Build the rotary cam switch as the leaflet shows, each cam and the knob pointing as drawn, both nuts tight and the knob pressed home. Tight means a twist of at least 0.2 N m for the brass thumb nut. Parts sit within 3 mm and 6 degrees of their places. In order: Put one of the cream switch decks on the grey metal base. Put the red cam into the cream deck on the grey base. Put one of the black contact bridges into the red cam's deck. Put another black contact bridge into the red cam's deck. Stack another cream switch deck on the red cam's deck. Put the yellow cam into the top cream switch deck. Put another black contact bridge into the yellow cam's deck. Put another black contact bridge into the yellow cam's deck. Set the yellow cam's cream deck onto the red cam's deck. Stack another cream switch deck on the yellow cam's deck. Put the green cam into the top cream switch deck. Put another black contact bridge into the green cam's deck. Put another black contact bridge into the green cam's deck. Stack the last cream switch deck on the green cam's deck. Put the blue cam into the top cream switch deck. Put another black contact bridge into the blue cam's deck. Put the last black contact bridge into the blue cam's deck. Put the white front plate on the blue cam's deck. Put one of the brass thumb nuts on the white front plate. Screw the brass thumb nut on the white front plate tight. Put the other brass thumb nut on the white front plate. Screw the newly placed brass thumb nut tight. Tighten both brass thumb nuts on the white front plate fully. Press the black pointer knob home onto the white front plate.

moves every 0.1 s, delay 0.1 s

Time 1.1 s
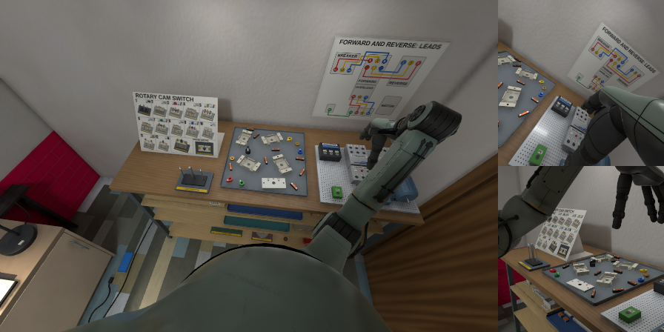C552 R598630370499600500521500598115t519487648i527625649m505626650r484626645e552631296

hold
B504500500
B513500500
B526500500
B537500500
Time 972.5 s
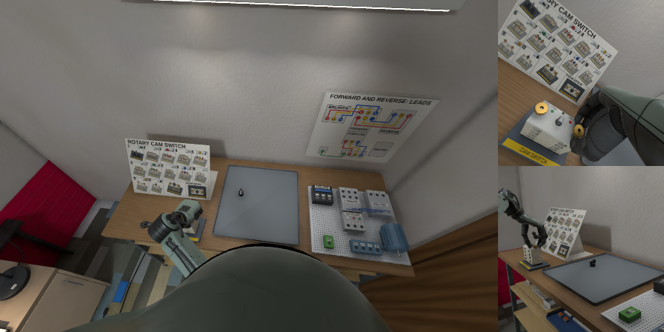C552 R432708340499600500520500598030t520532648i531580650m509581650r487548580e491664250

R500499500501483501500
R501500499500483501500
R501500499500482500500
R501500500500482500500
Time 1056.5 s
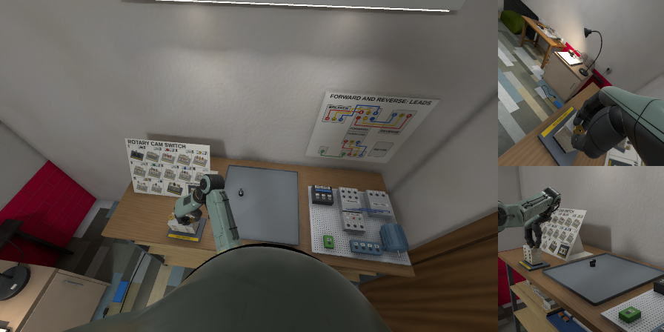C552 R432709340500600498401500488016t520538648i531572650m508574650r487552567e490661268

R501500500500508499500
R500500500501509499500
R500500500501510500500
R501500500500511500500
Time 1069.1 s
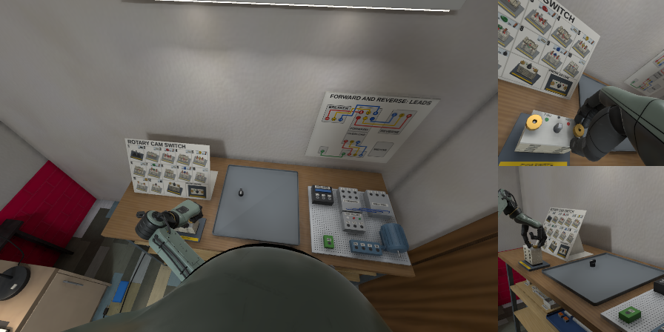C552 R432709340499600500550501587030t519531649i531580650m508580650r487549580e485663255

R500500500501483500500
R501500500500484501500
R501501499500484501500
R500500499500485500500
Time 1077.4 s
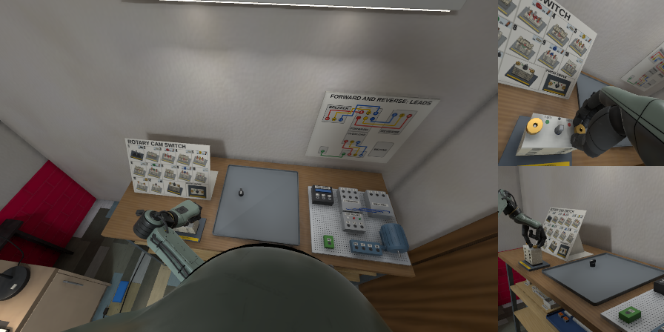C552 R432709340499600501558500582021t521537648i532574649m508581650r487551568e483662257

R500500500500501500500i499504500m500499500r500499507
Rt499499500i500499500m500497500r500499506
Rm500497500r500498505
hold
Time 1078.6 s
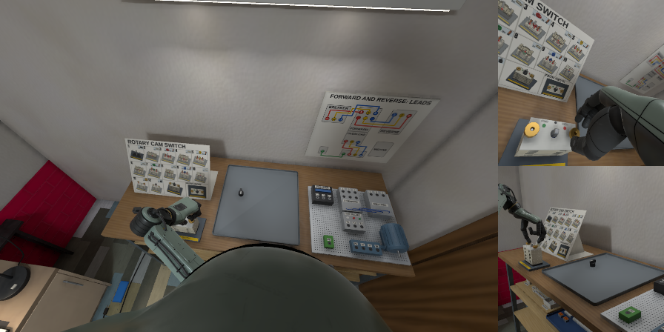C552 R431702340498600501553500585030t519532649i531581650m508581650r487549579e482662257

R488499502500485500500m500501500
R488501502500484500500
R488501502500484500500
R489500502500484500500
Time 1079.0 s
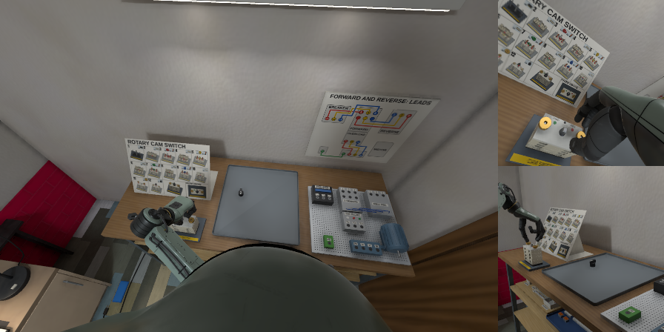C552 R426702341499600500534500594032t519531649i531581650m508582650r487548580e483663256

R488499502500484501500
R488500502500484501500
R488499502501484501500
R488499502501484501500
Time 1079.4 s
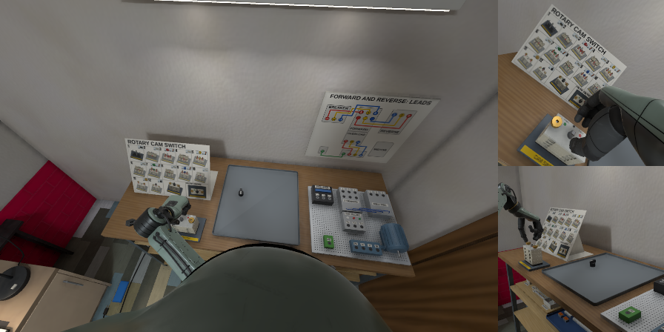C552 R421702342499600499509501600032t519531649i531581650m508582650r487548580e484663256

R488500502500485500500
R489500502500485500500
R489500502500484501500
R489500502500485501500
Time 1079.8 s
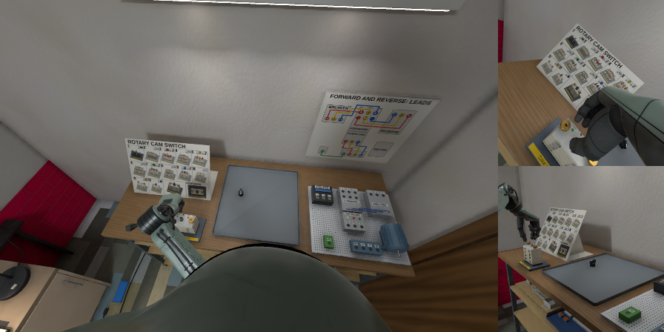C552 R415702343500600500485500599032t519531649i531581650m508582650r487548580e485663256

R489500502500486501500
R492501501500488501500
R495503501500491500500
R497505500
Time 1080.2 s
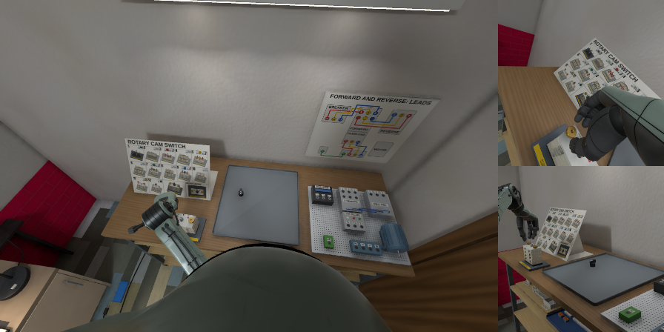C552 R410702344499600499464500593032t519531649i531581650m508582650r487548580e485663257

R498507500
R500509500
R501510500
R500510500
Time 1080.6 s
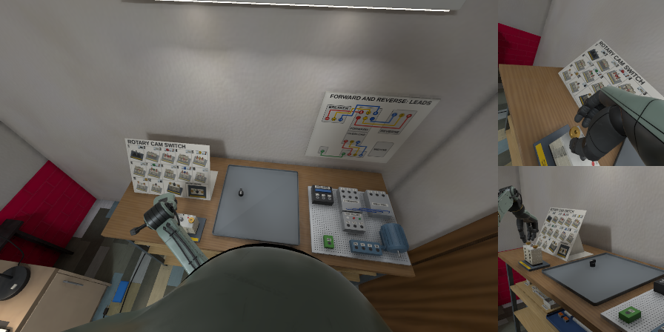C552 R409705344499600499461501592032t519531649i531581650m508582650r487548580e485663257

R500508500
R500505500
hold
hold
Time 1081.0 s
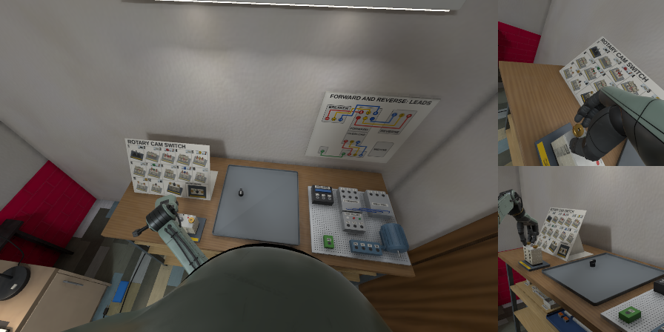C552 R409709344499600499461501592032t519531649i531581650m508582650r487548580e485663257

Rt500502500i500498500m500498500
R499500500t500504499i499497499
Rt501513497i499493498m500495498r500500498
Rt500503500i500496500m500498500r500500501
Rt500502501i500497501m500496501r500500501
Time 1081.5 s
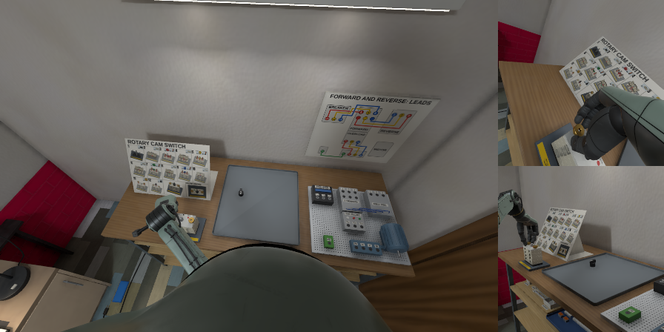C552 R409709344499600499461501592021t520537648i530577649m508578649r487548579e485663257

R500499500t500495501i500503501m500497501r500500501
Rm500495500
Rt500501500i500499500
Rt501513497i499491498m500495498r500500498
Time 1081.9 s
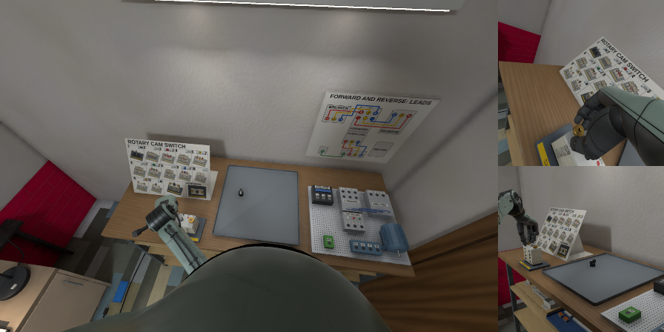C552 R409709344499600499461500592025t520533649i530579650m508575650r487548580e485663257

Rt502524493i499486496m499491495r500500496
R500500499t503527490i498485495m499488494
Rt502518494i499490497m499492496r500500496
R500499500500502500500t502518495m500491497r500500497
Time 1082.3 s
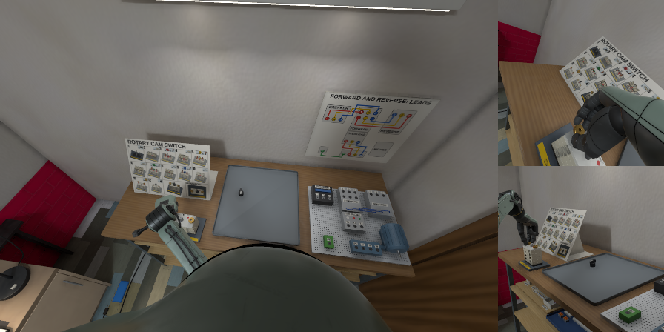C552 R409709344499600499461501592015t519539648i531574650m508574649r487548576e485663257

R500499500500505500500t503520493i498489496m500490496r500500497
R499499500500507500500t503522492i498488496r500501497
R499499500500507500500t503523492m500489495r500501497
R500499500500507500500r500501497
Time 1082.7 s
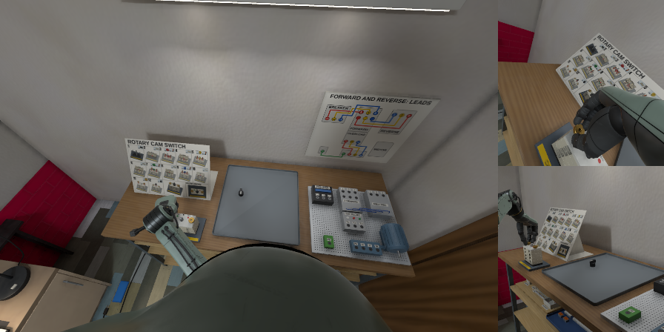C552 R409709344499600499468501595015t519539648i531573649m508574649r487549572e484663257

R499499500500508500500t504524491i497488496m499488495r500501497
R499499500500507500500
R500499500500506500500r500501498
hold
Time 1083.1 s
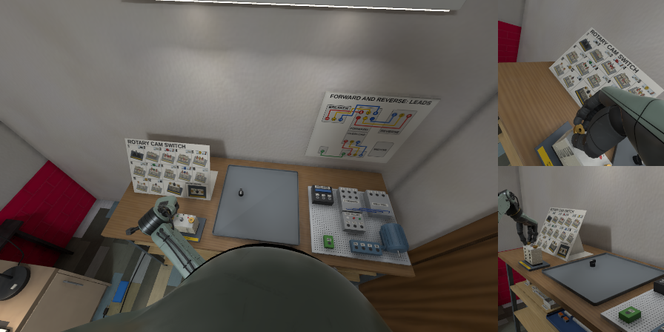C552 R409709344499600499479500598015t520540648i531573649m507574649r487550569e483662257

R500500500500501500500r500502499
hold
hold
R500499501500503500500
R500499501500506500500
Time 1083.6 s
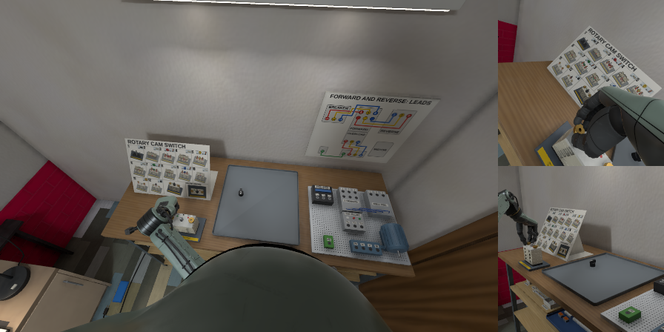C552 R409709344499600499481500598015t520540648i531573649m507573649r487552568e482662257

R500499500500507500500
R500499500500507500500
R500499501500507500500
R500499501500507500500
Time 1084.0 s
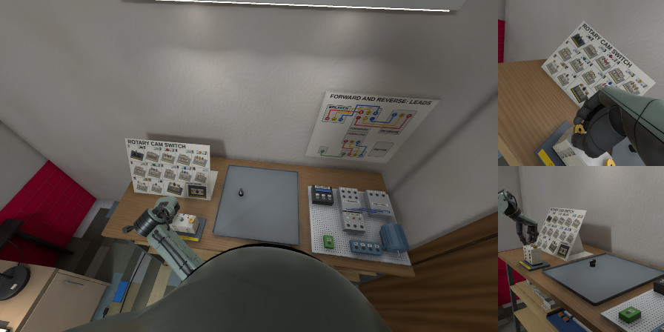C552 R409709344498600500491500600015t520540648i531573650m507573649r487552568e481662258

hold
hold
R500499500500503500500
R500499500500505500500
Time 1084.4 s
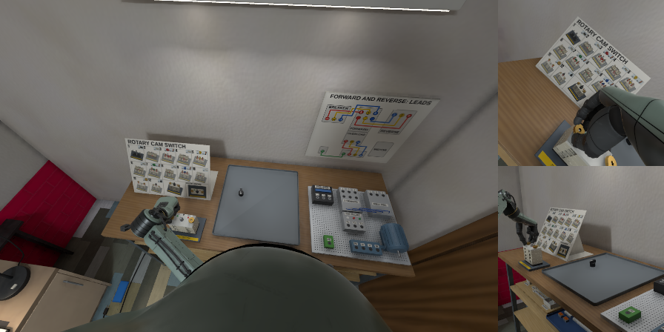C552 R409709344498600500496500600015t520540648i531573649m507573649r487552568e480662259

R500500500500506500500
R500499500500507500500
R500499501500506500500
R500500501500505499500t502524491i498487495m501489495
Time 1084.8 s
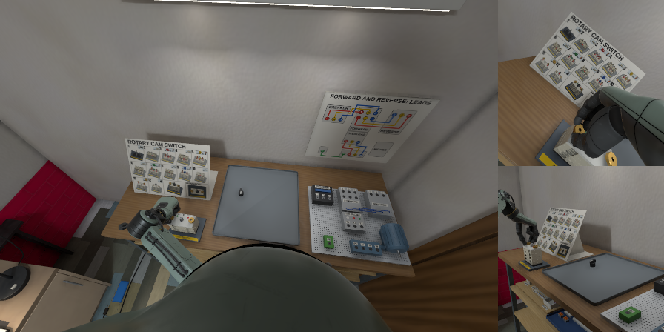C552 R409709344498600500505500600015t520540648i531573650m507573649r487552568e479661259

R500499500500503499500
hold
hold
R500499500500503500500
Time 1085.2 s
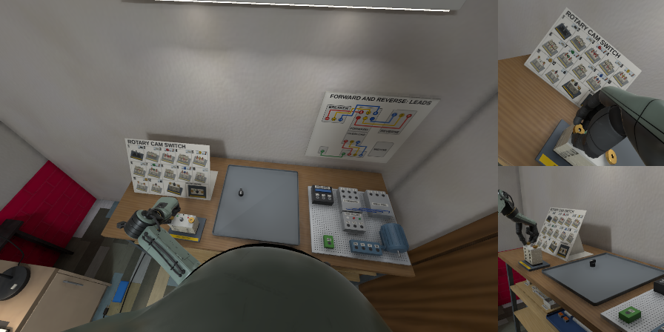C552 R409709344499600500510500600015t520540648i531573649m508574649r487552568e477661260

R500499501500505500500
R500499501500506500500
R500499500500507500500
R500499500500507500500
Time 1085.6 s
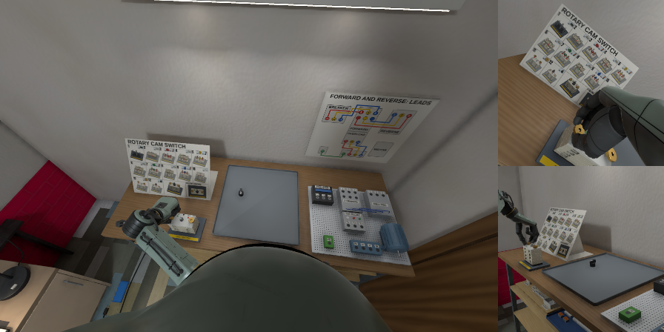C552 R409709344499600500516500599015t519539648i531572649m508574649r487552568e476661261

R500499500500506500500
hold
hold
hold
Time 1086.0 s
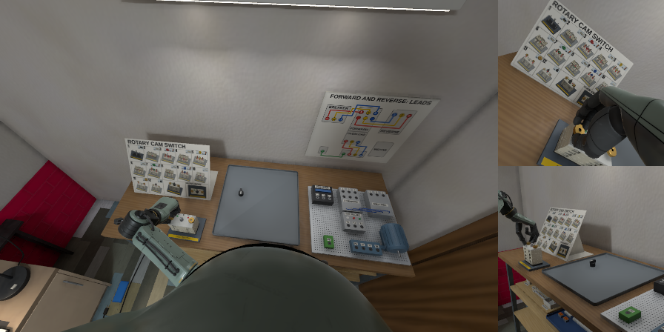C552 R409709344499600500524500597015t518540648i532572649m508574649r487552568e474660261

Rt505524491
hold
hold
hold
R500498501500504500500
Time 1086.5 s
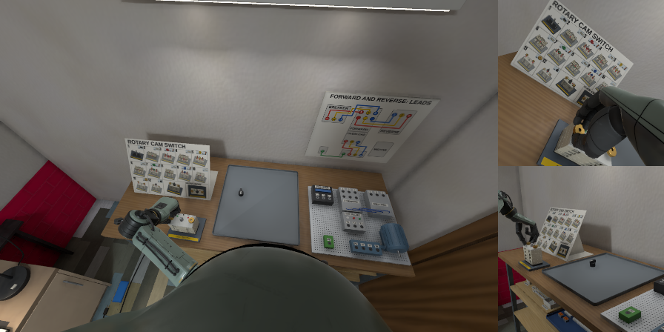C552 R409709344499600500523500597015t519540648i532572649m508574649r487552568e474660261

R500498501500508500500
R500498501500510500500
R500498501500510500500
R500499500500511500500
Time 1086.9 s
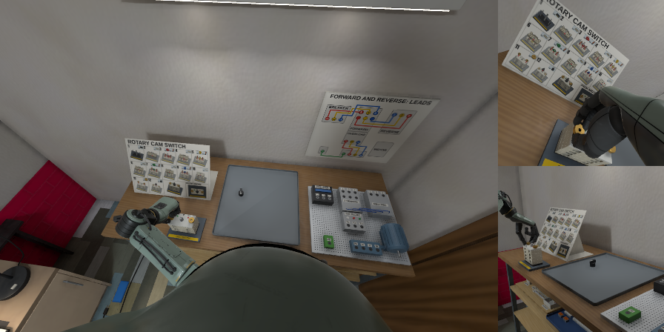C552 R409709344499600500533500594015t519539648i532572649m508574649r487552568e472659263

R501498500500511500500
R500498500500510500500
R500498500500508500500
R501498500500505500500
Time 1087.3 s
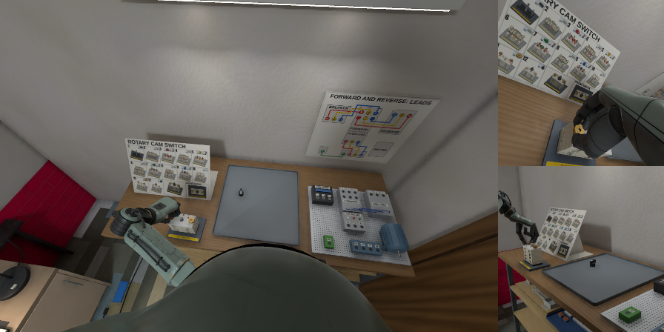C552 R409709344499600500547500588015t519540648i532572649m508574649r487552568e468658265

hold
hold
R501498500500504500500t505525491
R501498500500508500500
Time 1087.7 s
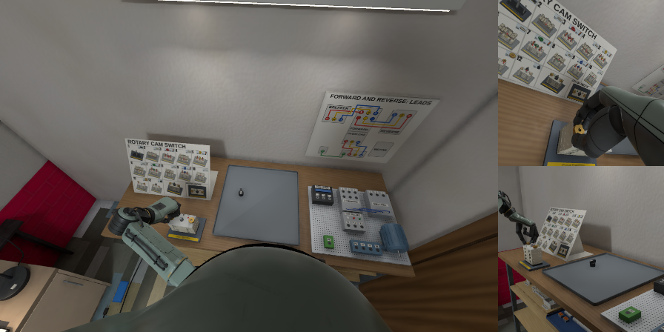C552 R409709344499600500551500586015t519539648i532572649m508574649r487552568e467657265

R500499501500510500500
R500499501500510500500
R501498501500510500500
R501499501500511500500
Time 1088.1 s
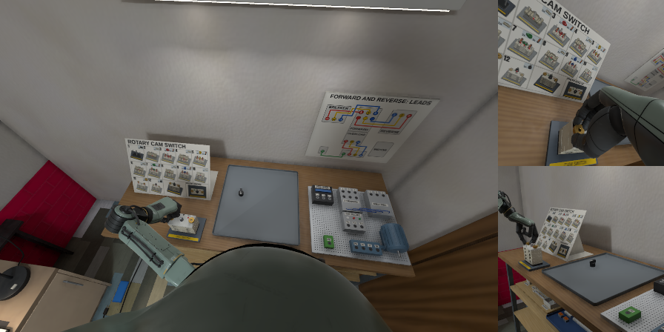C552 R409709344499600501562500578015t520539648i532572649m508574649r487552568e464656268

R501499501500511500500
R501498501500509500500
hold
hold
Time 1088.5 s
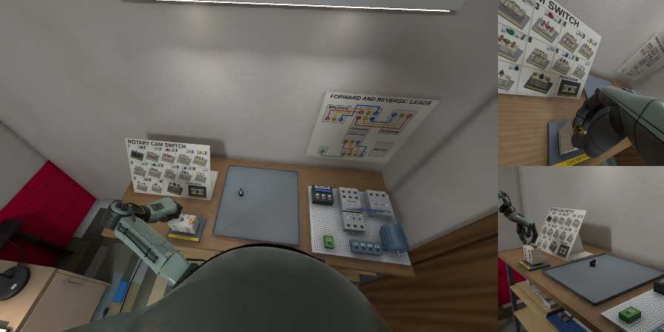C552 R410709344499600501573500568015t520539648i532572649m508574649r487552568e460654270

R501498501500504500500
R501498501500508500500
R501499501500510500500
R501498501500511500500
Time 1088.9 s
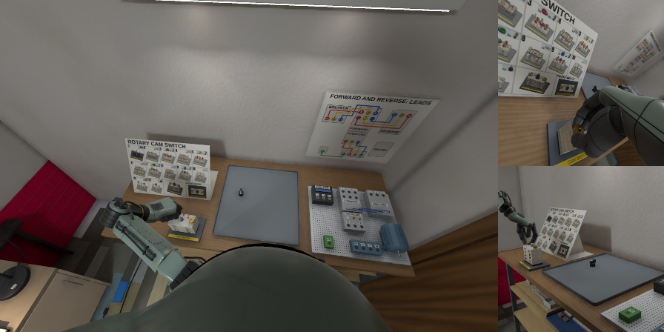C552 R409709344499600501577500563015t520539648i532572649m508574649r487552568e458652271

R501498501500511500500
R501498501500511500500
R501498501499510500500
R501498501499509500500
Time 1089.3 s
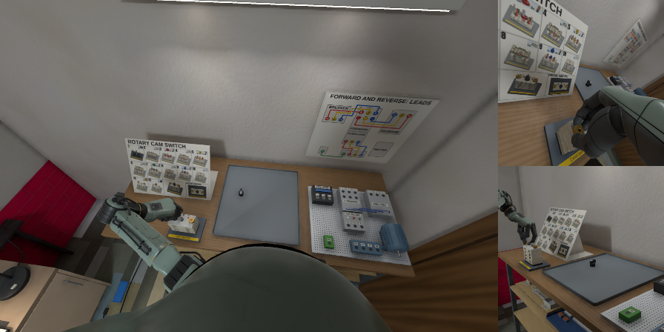C552 R409709344499600501587500549015t519539648i532572649m508574649r487552568e454649275

hold
R501498500500502500500t507526491i497487496
hold
hold
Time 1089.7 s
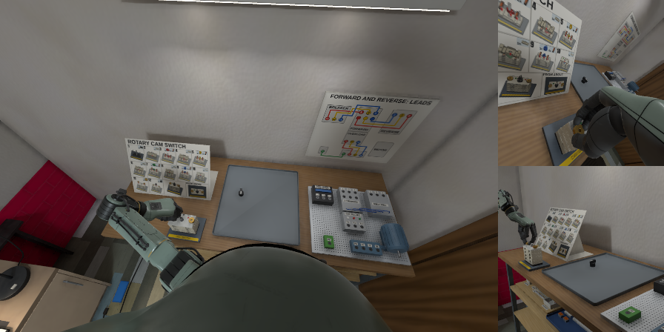C552 R410709344499600501590500543015t519539648i532572649m508574649r487552568e453648276

Rt503513496i498494498m500494498
Rt499500500i500500499m500500501
Ri500501500m500501500
R501499500t500500499
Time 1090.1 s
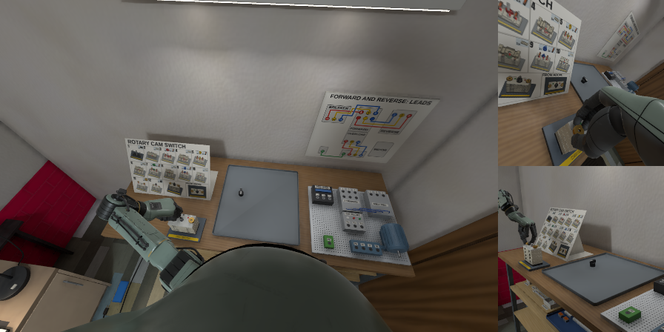C552 R409709344499600501590500543018t519537648i532573649m509575650r487552568e453648276

Rt500500499i500501500m500501499
Rm500501499
Rt501496500i500505500m500505500r500500501
Rt501495500i499506500r500498505
Rt501495501r500499506
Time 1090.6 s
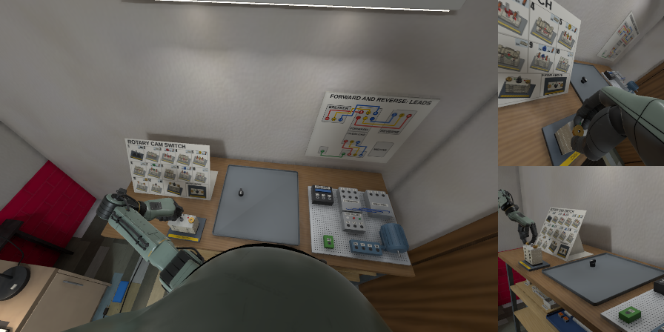C552 R409709344499600501590500543024t519534648i532577649m509578649r487552568e453648277

Rt500498500r500499506
R500500500r500499506
Rt500501500r500498505
Rr500498504
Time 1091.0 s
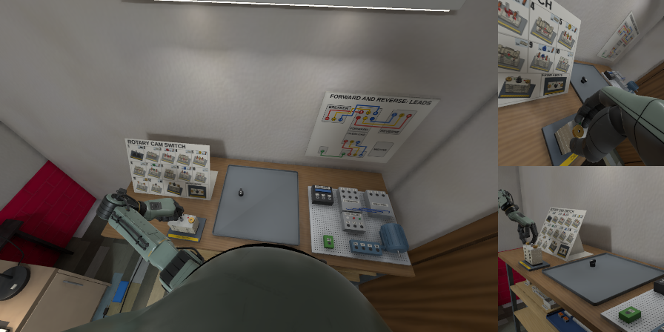C552 R409709344499600501590500543030t519531648i531580649m509580650r487550576e452648277

hold
hold
Rr500500501
hold
R500501500
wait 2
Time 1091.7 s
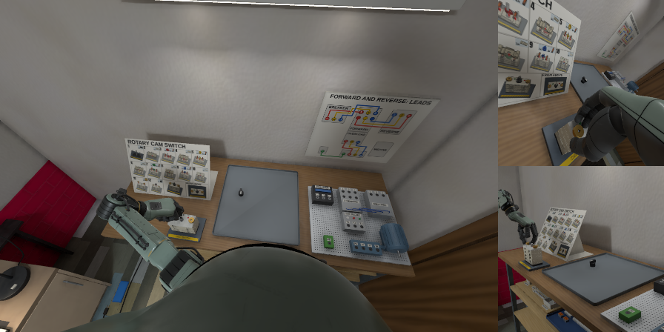C552 R409709344499600501590500543030t520532648i531580649m509580650r487548580e452648277

hold
R499500500500495500500
R499500500500490500500
R500500499500488500500
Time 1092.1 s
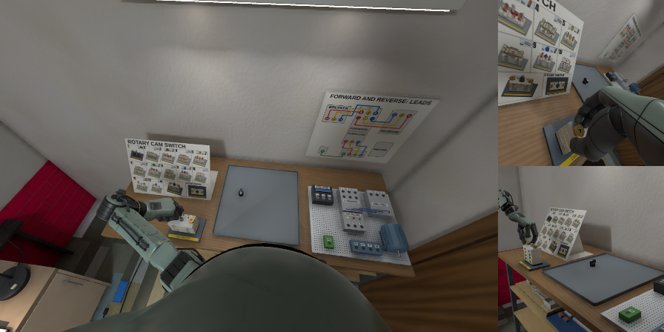C552 R409709344499600501588501547030t520532648i531580649m509580650r487548580e453648276

R500499499501487500500
R500499499501486500500
R501500499500486500500
R501500500500486500500
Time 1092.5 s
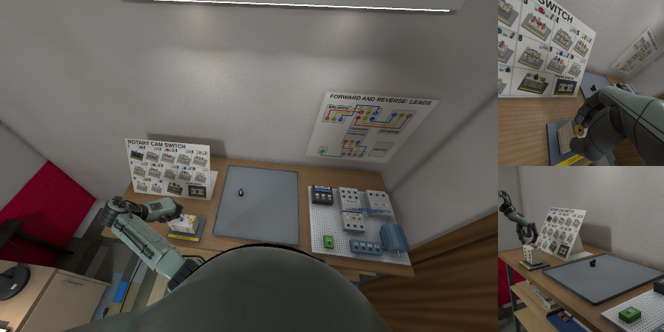C552 R409709344499600501577500564030t520532648i531580649m509580650r487548580e457652272

R500499500500486500500
R500500500500486500500
R500500500500485501500
R501500499500484501500
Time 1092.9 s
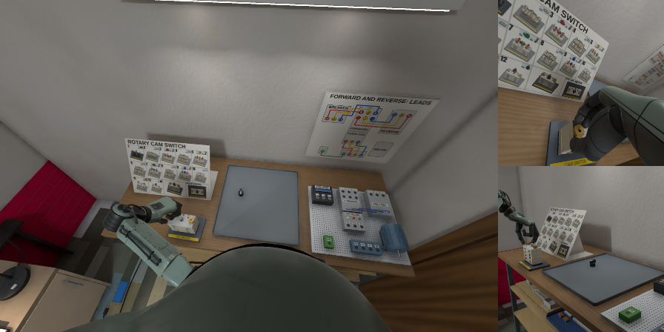C552 R409709344499600500560500580030t520532648i531580649m509580650r487548580e463655268

R501500499501484500500
R500500500501484500500
R500500500500484500500
R500500499500484501500
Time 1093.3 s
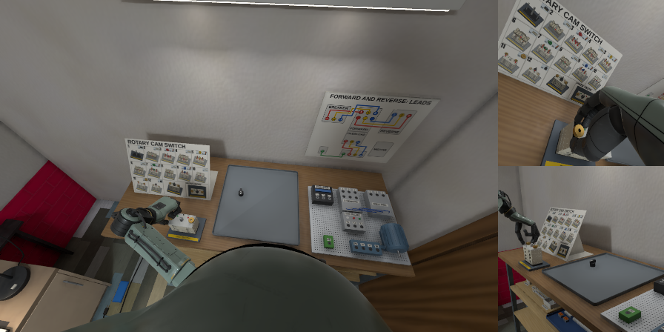C552 R409708344499600500539500592030t520532648i531580649m509580650r487548580e469658264

R500500499500483501500
R501499500500483500500
R501499500500483500500
R501500499500483501500
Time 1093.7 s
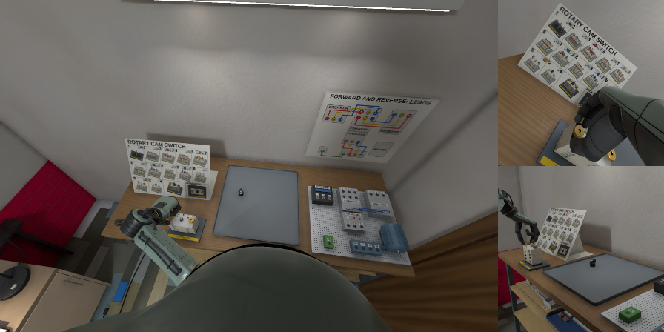C552 R409708344499600500513501599030t520532648i531580649m509580650r487548580e475660261

R500500500501482501500
R501500500501482500500
R501500500500482500500
R501500500500482501500
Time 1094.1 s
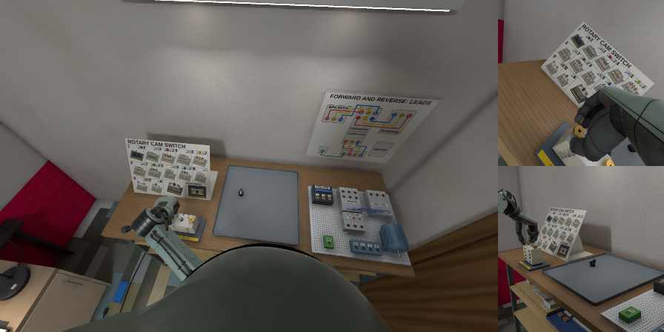C552 R409708344499600500485500599030t520532648i531580649m509580650r487548580e481662258

R500500500500482501500
R500500500500482500500
R500500500500482500500
R501500500500482500500
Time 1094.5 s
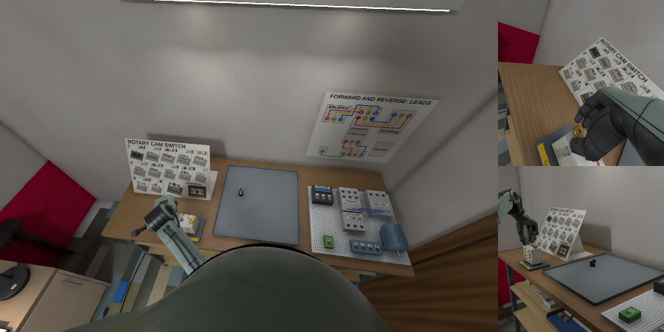C552 R409708344499600499455500589030t520532648i531580649m509580650r487548580e485663257

R501500500500482501500
R501500500500482501500
R501500500500482500500
R501500500500482500500
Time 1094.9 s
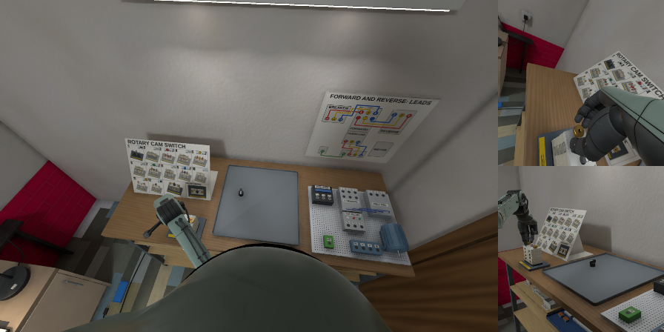C552 R409708344499600499435500576030t520532648i531580649m509580650r487548580e486663257

R500500501499482500500
R500500501499482500500
R501500501500482500500
R501500500500482500500
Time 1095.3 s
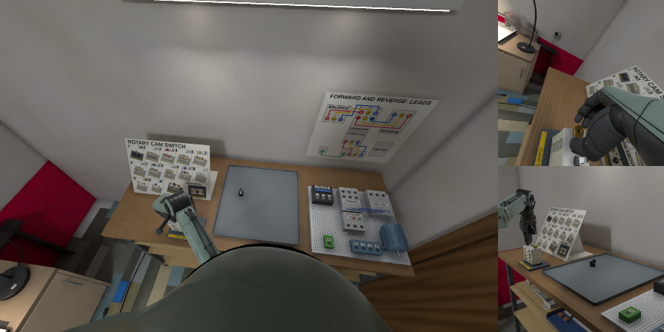C552 R409708344500600499416500554030t520532648i531580649m509580650r487548580e486662260

R500499500500482501500
R501500500500483500500
R501501500499483500500
R500500501499483500500
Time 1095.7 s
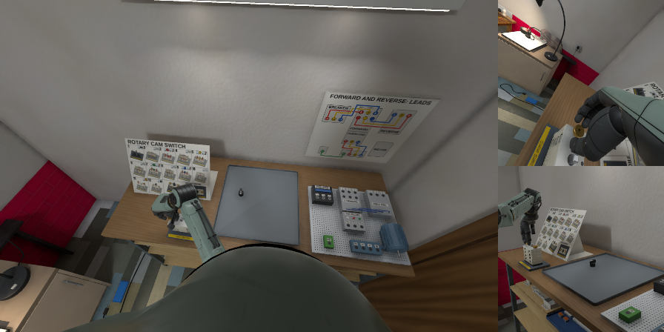C552 R409708344500600499404500526030t520532648i531580649m509580650r487548580e484661267

R500500501500483500500
R501500501500483500500
R501500500499484500500
R500499500499484500500
